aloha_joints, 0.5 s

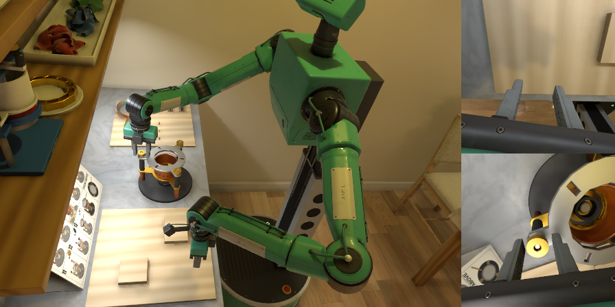R joints 53 7 -53 79 46 -108 157, 625 -6 156, -1 0 -100, -97 24 0, 37. L joints 31 72 -52 116 66 -80 30, 445 409 101, 0 0 -100, -17 -99 0, 42. Torso joints 801. Base. Camera 562 965 1015, -21 -73 -65, -98 15 14
[0.533, 1.253, -0.907, 2.017, 1.160, -1.388, 0.531, 0.38, 0.920, 0.122, -0.930, 1.386, 0.796, -1.878, 2.732, 0.34, 0.801, 0.000, 0.000, 0.000]

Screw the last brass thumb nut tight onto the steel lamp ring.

[0.532, 1.253, -0.907, 2.017, 1.160, -1.387, 0.530, 0.38, 0.998, 0.176, -1.066, 1.394, 0.920, -1.796, 2.008, 0.34, 0.801, 0.000, 0.000, 0.000]
